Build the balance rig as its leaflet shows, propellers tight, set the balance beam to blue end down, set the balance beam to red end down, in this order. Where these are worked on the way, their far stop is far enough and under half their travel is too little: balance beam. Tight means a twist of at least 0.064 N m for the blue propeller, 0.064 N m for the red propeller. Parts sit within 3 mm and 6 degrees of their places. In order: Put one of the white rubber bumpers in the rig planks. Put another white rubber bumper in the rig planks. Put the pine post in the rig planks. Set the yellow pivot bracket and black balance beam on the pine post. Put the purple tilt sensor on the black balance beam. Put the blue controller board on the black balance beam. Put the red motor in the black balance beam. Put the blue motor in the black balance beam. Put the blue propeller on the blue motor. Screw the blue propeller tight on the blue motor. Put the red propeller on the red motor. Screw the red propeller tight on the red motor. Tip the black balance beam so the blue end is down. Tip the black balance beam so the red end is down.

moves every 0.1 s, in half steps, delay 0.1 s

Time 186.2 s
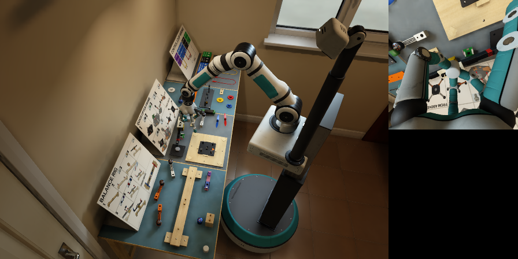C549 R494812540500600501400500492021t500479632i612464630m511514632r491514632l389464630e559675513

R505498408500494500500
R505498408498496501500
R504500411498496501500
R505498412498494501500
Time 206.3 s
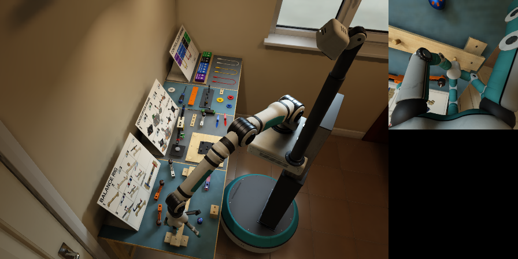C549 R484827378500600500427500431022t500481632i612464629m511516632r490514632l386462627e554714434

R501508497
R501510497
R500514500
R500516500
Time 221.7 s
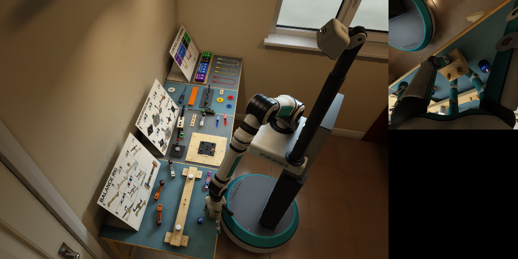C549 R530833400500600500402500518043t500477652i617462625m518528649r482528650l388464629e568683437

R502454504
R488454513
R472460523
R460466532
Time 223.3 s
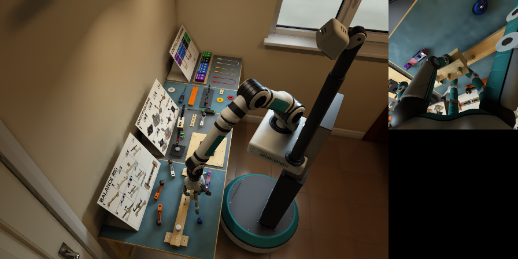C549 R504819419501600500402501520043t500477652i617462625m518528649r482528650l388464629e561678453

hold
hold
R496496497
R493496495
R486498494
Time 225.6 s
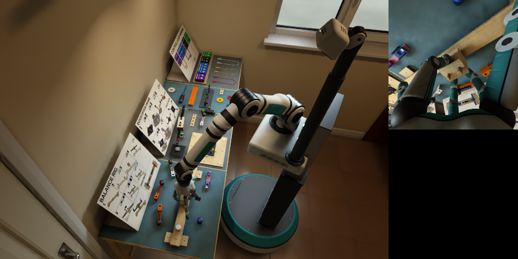C549 R492822413501600500402501519043t500477652i617462625m518528649r482528650l388464629e555688450

hold
R504500500
R504502500
R502504499
hold
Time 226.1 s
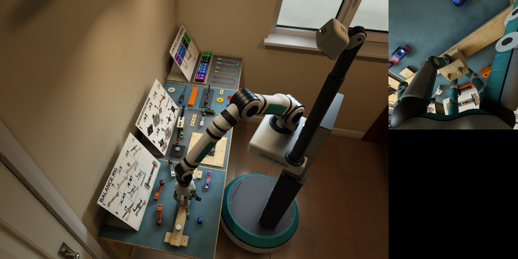C549 R492823413501600500402501519043t500477652i617462625m518528649r482528650l388464629e555688450

R503500501
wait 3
R501498502
hold
hold
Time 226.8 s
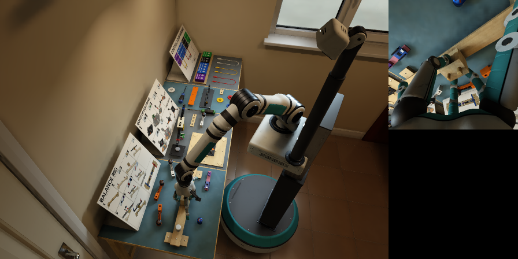C549 R492823413501600500402501519043t500477652i617462625m517528649r482528650l388464629e555688450

R504500503
hold
hold
R503500501
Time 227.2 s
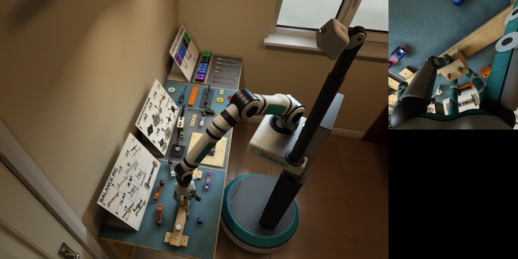C549 R492823413501600500402501519043t500477652i617462625m518528649r482528650l388464629e555688450

R503502501
R503504501
R503504501
hold
R503498501
hold
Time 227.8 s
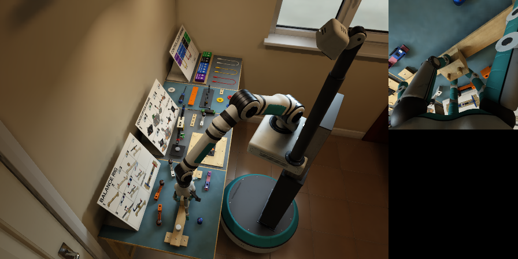C549 R492824413501600500402501519043t500477652i617462625m517528649r482528650l388464629e554689450

hold
hold
hold
R504496500
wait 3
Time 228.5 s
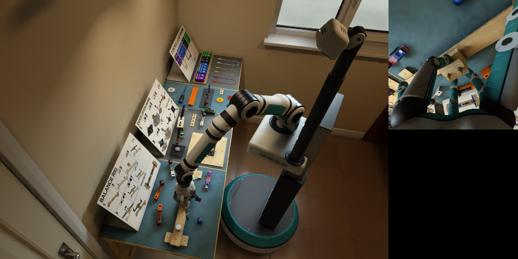C549 R492824413501600500402501519043t500477652i617462625m517528649r483528650l388464629e554689450

R503500501
R503502501
R503502501
R504504500
R504504500
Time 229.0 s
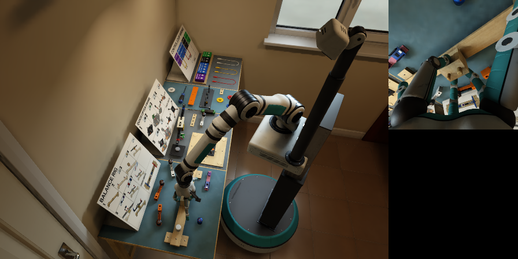C549 R492825413501600500402501519043t500477652i617462625m517528649r483528650l388464629e554689450

R503506501
R503506501
R503506501
R503504501
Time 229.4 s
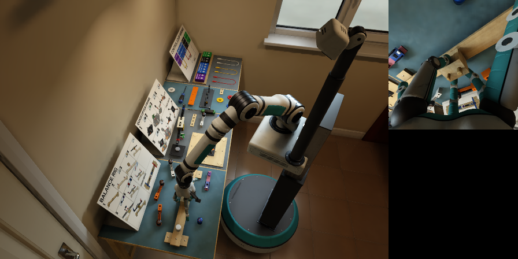C549 R492826413501600500402501519043t500477652i617462625m517528649r482528650l388464629e554691449

R503506501
R503508501
R504510503
hold
R503510501
hold
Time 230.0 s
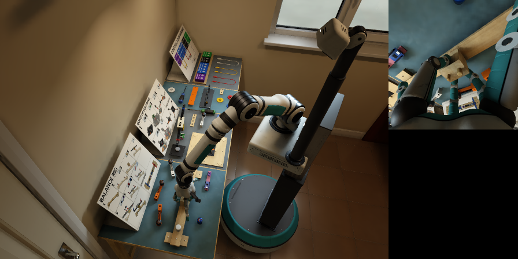C549 R492827413501600500402501519043t500478652i617462625m517528649r483528650l388464629e553691449

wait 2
R504506503
R504504503
R503502501
R503498501
R503496501
R503494501
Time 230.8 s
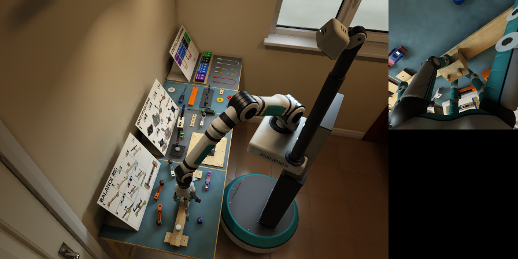C549 R492827413501600500402501519043t500478652i617462625m516528649r483528650l388464629e553691449

R504492503
R504490503
R504488503
R504488503
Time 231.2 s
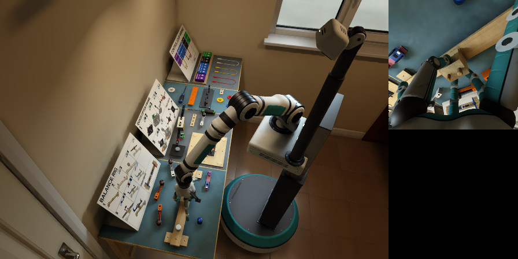C549 R492826413501600500402501519043t500478652i617462625m516529650r483529650l388464629e554690450

hold
hold
R503492501
R503496501
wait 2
Rt500490498m506508500r494508500
hold
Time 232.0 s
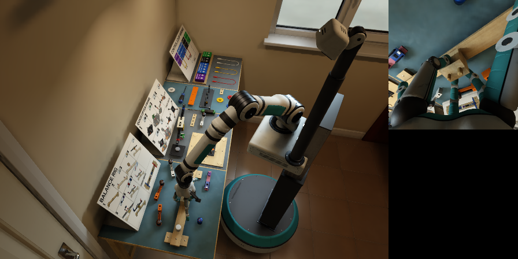C549 R492826413501600500402501519043t500478652i617462625m517529650r484529650l388464629e554690450

Rt500490498
Rt500490497m505505499r495505499
Rt500491496m503500498r497500498
Rt500488498
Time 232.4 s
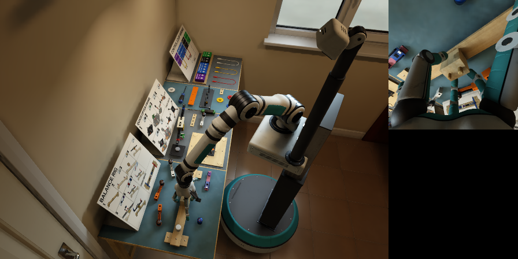C549 R492826414501600500402501519063t500467649i617462625m523537650r478536650l388464629e554690450

Rm501498498r498498498
Rt500496500
hold
hold
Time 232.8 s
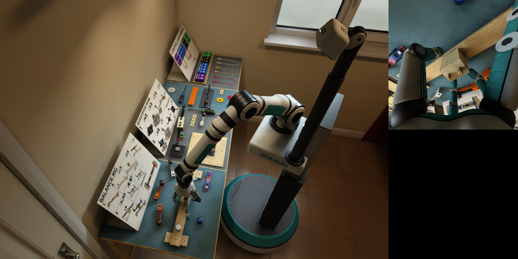C549 R492826413501600500402501519070t500456647i617462625m524535647r475534647l388464629e554690450

R503482501m501500500
R504464500
R504444500
R504434507
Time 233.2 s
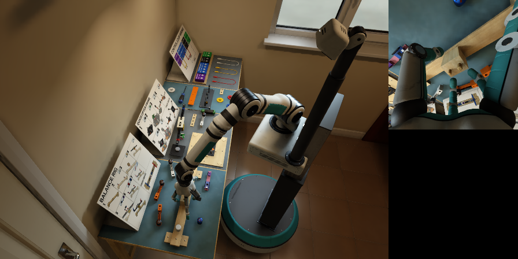C549 R493821413501600500402501519070t500457647i617462625m525534647r475535647l388464629e555688450

R502444539
R501464573501500502500
R499478590
R498484593
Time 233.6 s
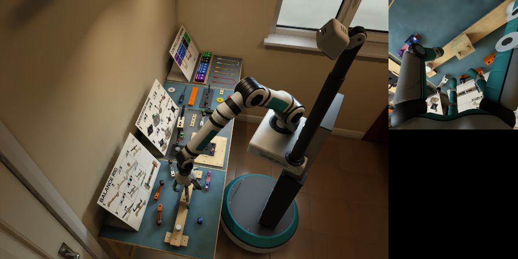C549 R493811424500600500402500519070t500457647i617462625m525534647r475535647l388464629e559679456

R495490592500498500500
R494494590
R494496590502498499500
R494496593
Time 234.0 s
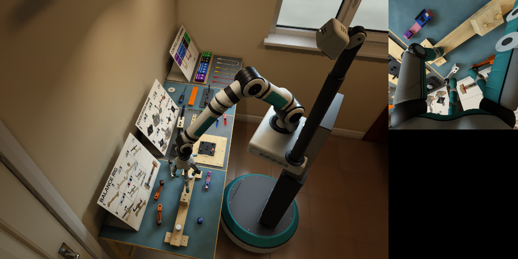C549 R491809445500600499402500518070t500457647i617462625m525534647r475535647l388464629e559674467

R494496595501498502500
R499498595501498502500
R499500590
R495502588502498499500
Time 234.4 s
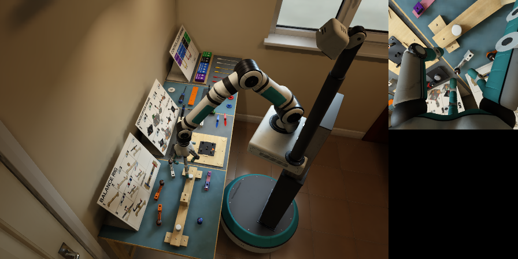C549 R490809465500600500401500516070t500457647i617462625m525534647r475535647l388464629e559672476

R496500589
R498498593500498500500
R496496594
R494496595501498502500
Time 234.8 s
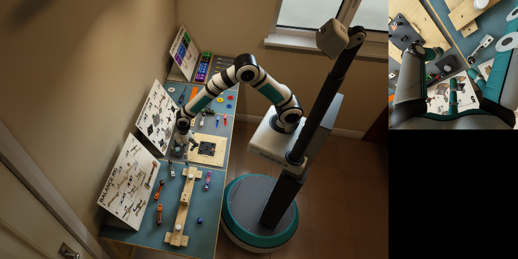C549 R488809486500600499401500515070t500457647i617462625m525534647r475535647l388464629e558671486

R497498596503496501500
R500498597
R500498597
R498498593500498500500
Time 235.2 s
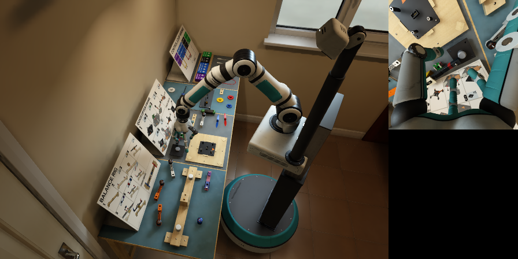C549 R487809507500600500401500513070t500457647i617462625m525534647r475535647l388464629e557672496

R495498592
R495496592
R497496591503498501500
R496502589
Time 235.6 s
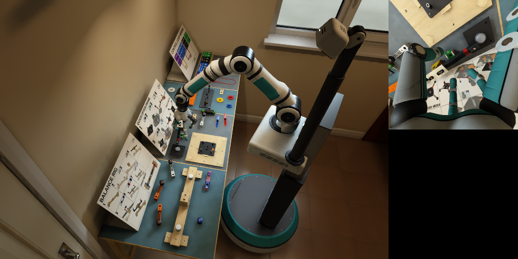C549 R486809528500600500401500511070t500457647i617462625m525534647r475535647l388464629e557675506

R491510588500498500500
R485518584500498500500
R483520572
R485520555
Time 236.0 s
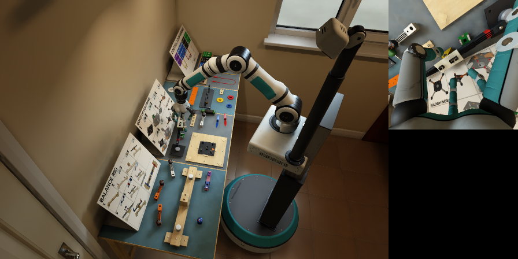C549 R483812547500600500400500510070t500457647i617462625m525534647r475535647l388464629e554681516

R490522532501498502500
R496522513
R500512504
hold
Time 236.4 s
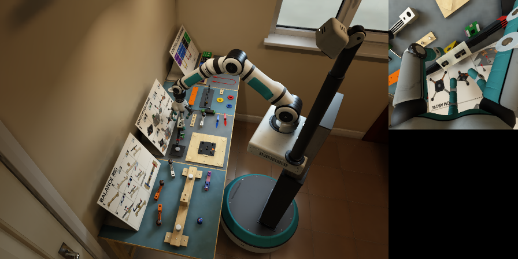C549 R481817553500600500400500509070t500457647i617462625m525534647r475535647l388464629e552688520

hold
R502502499
R502508499
R502514499
R503518501
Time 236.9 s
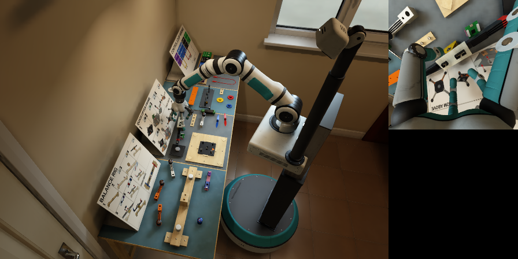C549 R480818552500600500400500509070t500457647i617462625m525534647r475535647l388464629e551689520

R502522504
R502524504
R503524501
R502522499
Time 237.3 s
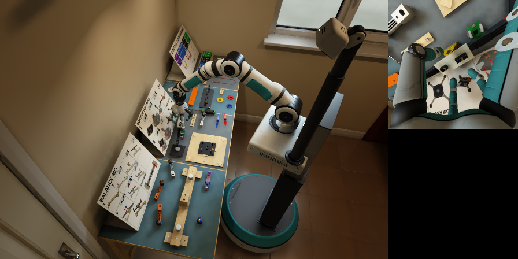C549 R480824553500600500400500509070t500457647i617462625m525534647r475535647l388464629e549692521

R503520501
R504516500
R503510501
R503508501
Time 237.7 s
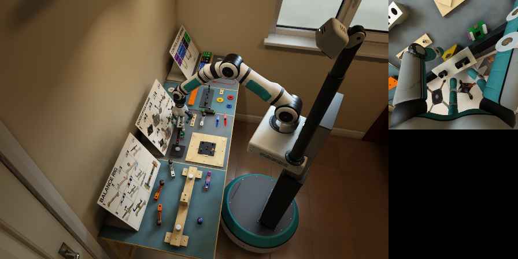C549 R480828553500600500400500509070t500457647i617462625m525534647r475535647l388464629e548695522

hold
hold
hold
R500500500
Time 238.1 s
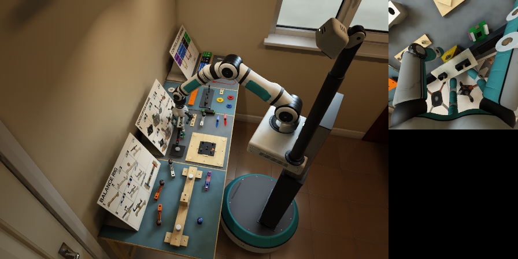C549 R480830553500600500400500509070t500457647i617462625m525534647r475535647l388464629e548696522

R500504500
hold
R503498501
hold
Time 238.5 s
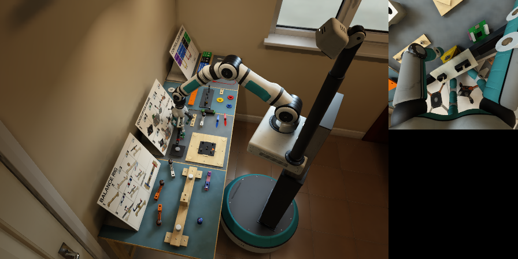C549 R480831553500600500400500509070t500457647i617462625m525534647r475535647l388464629e547697522

hold
Rt500511500m494492500r506492500
Rt500510504m496494502r504494502
Rt500513502m494492500r506492500
Rt500515500m493491499r507491499
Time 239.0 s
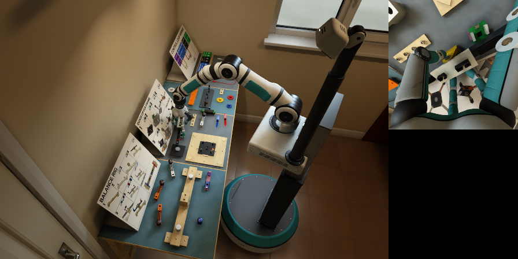C549 R480830553500600500400500509056t500465649i617462625m522529648r479530648l388464629e547697522

Rt500519496m492490497r507490497
Rt500519494m493490497r507490497
Rt500518495m493489496r507489496
Rt500518495
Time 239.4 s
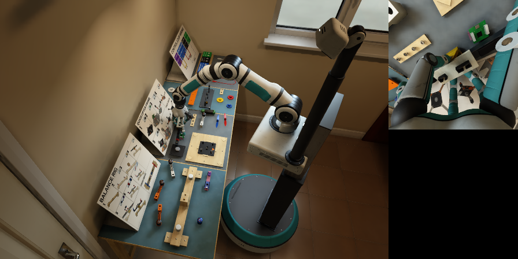C549 R480830553500600500400500509039t500477649i617462625m517525648r483524647l388464629e547697522

Rm494488495
Rt500521492
Rr506488495
Rm494487495
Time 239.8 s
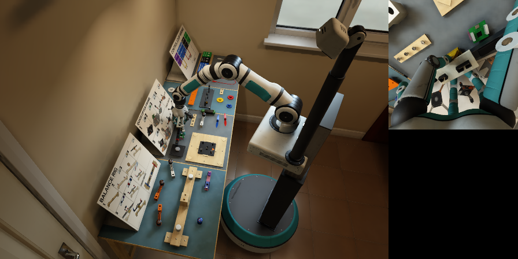C549 R480830553500600500400500509039t500479651i617462625m517526648r484525648l388464629e547697522

R503498501
R502490499
R500476500
R503460501
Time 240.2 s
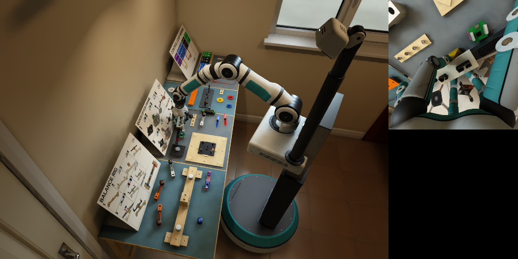C549 R480829553500600500400500509039t500479651i617462625m517526648r484525648l388464629e548696522

R508450498
R522442491500498500500
R536442482500496500500
R544444476500494500500
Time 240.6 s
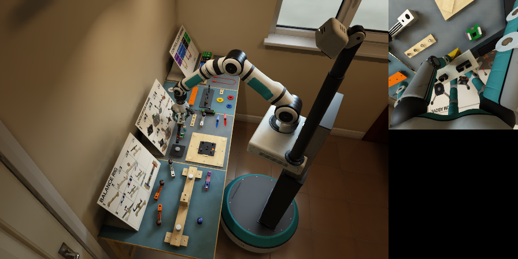C549 R483818551500600500400500508039t500479651i617462625m517526648r484525648l388464629e551689520

R546448472500492500500
R544460462499480498500
R540474451499468498500
R540478446500464500500
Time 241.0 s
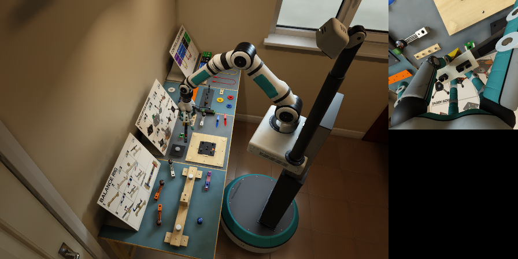C549 R492809543500600500400500496039t500479651i617462625m517526648r484525648l388464629e559676515

R540476446500464500500
R540474446499464498500
R538476447499464498500
R528482445500464500500
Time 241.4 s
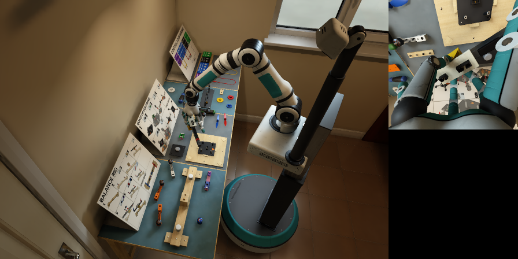C549 R500804531500600501405500468039t500479651i617462625m517526648r484525648l388464629e565667509

R517488444500464500500
R507490447497462499500
R502492447497462499500
R502492447500464500500
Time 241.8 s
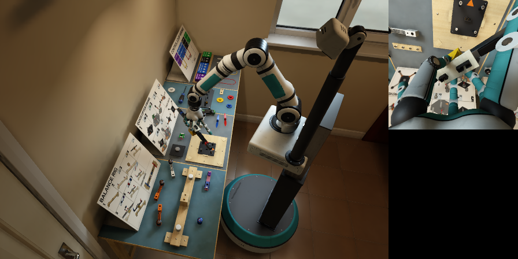C549 R503802519500600500418500442039t500479651i617462625m517526648r484525648l388464629e569663503

R502492447500464500500
R503492449498464501500
R504492451498464501500
R504492451500464500500
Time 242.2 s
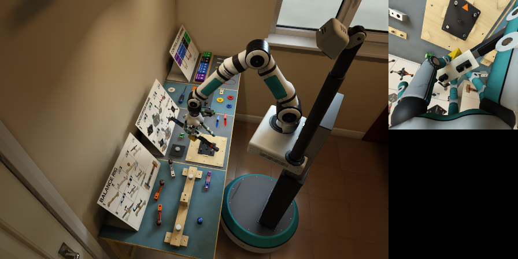C549 R503801507500600500437500422039t500479651i617462625m517526648r484525648l388464629e570662497

R505492448500464500500
R505490448498464501500
R503492449498464501500
R502494447500464500500
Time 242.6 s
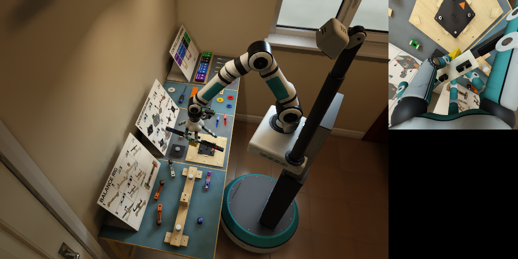C549 R503799496500600500462500408039t500479651i617462625m517526648r484525648l388464629e571660492

R500496446500462500500
R499496445500462500500
R496496444498464501500
R495496442498464501500
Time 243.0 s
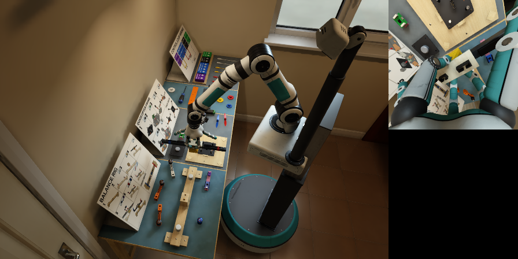C549 R503799483500600500490500401039t500479651i617462625m517526648r484525648l388464629e571660487

R495494442500464500500
R496492444500464500500
R492492445498464501500
R492494445498464501500
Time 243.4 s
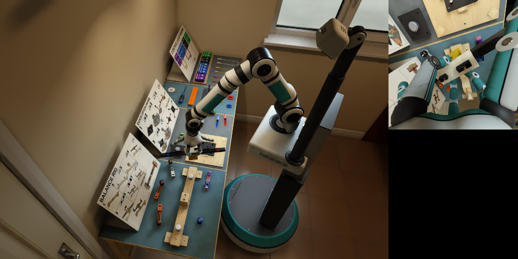C549 R501798470500600500518500402039t500479651i617462625m517526648r484525648l388464629e570661481

R493496443500464500500
R495498442500464500500
R497496441498464501500
R493494438498462501500
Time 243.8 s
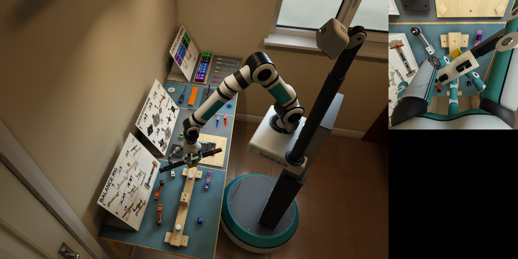C549 R499798457500600500545500411039t500479651i617462625m517526648r484525648l388464629e569663476

R492494437500462500500
R490494436500464500500
R487496435498464501500
R488498437498464501500
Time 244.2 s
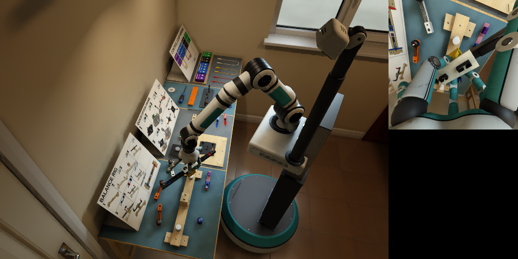C549 R496798443500600500568500427039t500479651i617462625m517526648r484525648l388464629e567665470

R488500437500464500500
R490500436500464500500
R490496436498464501500
R491494439498464501500
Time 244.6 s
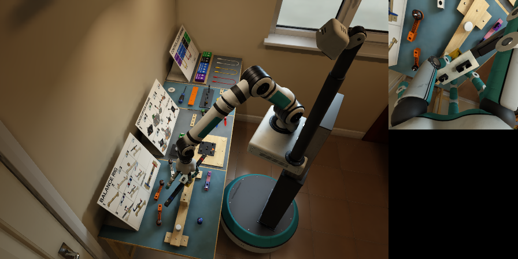C549 R493798428500600500586500449039t500479651i617462625m517526648r484525648l388464629e565670463

R492496445500464500500
R494502454500468500500
R496508462498474501500
R500512473498482501500
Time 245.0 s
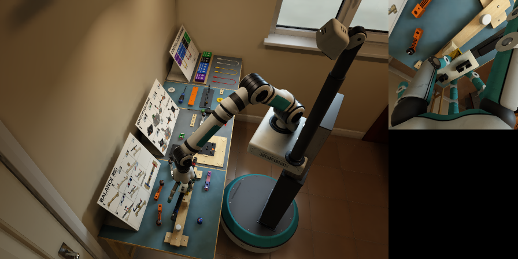C549 R491799417500600500596500473039t500479651i617462625m517526648r484525648l388464629e563674457

R502512486498488501500
R502504495
R502498499
R503498501500500500500
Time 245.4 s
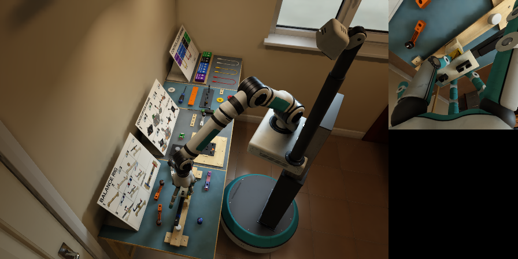C549 R490801414500600499598500480039t500479651i617462625m517526648r484525648l388464629e562677455

hold
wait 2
R503498501501500502500
R504500500
R506500499502500504500
